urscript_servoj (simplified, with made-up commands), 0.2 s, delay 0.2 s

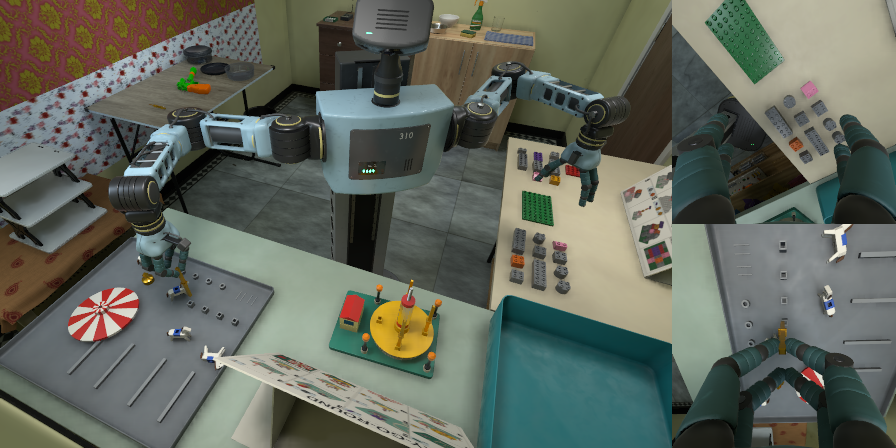R joints 95 120 -90 115 90 -96 28, 258 -543 933, 0 0 -100, 84 -54 0, 2, tips 19 -11 130, 19 8 131, -19 7 130, -19 -4 131. L joints 84 142 -75 131 -78 96 13, 168 504 978, 0 -1 -100, 92 39 0, 112, tips 19 66 131, 19 -66 131, -19 -66 131, -19 66 131. Torso joints 645. Base. Camera 838 -254 1575, -72 12 -69, 16 99 1
right: servoj([1.6627, 2.0925, -1.5625, 2.0087, 1.5630, -1.6692, 0.4843])
right: rq_move(251)
right: set_thumb([0.019, -0.011, 0.130])
right: set_index([0.019, 0.008, 0.131])
right: set_middle([-0.019, 0.007, 0.130])
right: set_ring([-0.019, -0.004, 0.131])
left: servoj([1.4691, 2.4706, -1.3021, 2.2811, -1.3679, 1.6699, 0.2348])
left: rq_move(0)
left: set_thumb([0.019, 0.066, 0.131])
left: set_index([0.019, -0.066, 0.131])
left: set_middle([-0.019, -0.066, 0.131])
left: set_ring([-0.019, 0.066, 0.131])
set_torso([0.645])
set_base([0.000, 0.000, 0.0000])

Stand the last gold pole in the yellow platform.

right: servoj([1.6737, 1.9505, -1.4401, 2.1974, 1.6750, -1.7710, 0.8032])
right: rq_move(255)
right: set_thumb([0.019, -0.002, 0.127])
right: set_index([0.019, -0.006, 0.124])
right: set_middle([-0.019, -0.007, 0.124])
right: set_ring([-0.019, 0.009, 0.124])
set_base([0.000, 0.000, -0.0002])
